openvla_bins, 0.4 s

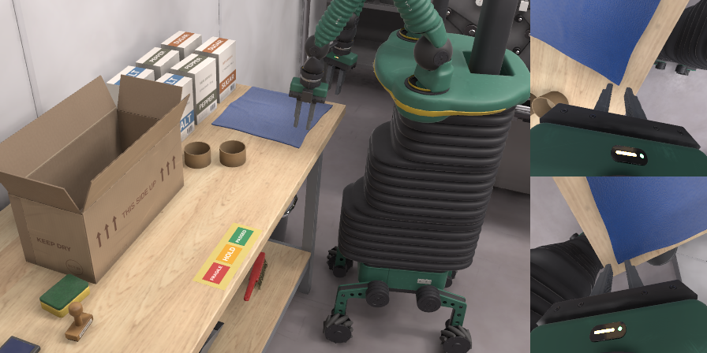R 239 -308 2154, -11 79 60, -83 -41 39, 28. L 117 -166 1927, -12 80 59, 97 21 -9, 27. Base. Camera 1038, 2 -82 -57

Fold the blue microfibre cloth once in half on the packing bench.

129 140 137 131 105 115 64 129 141 141 124 159 153 63 128 128 128
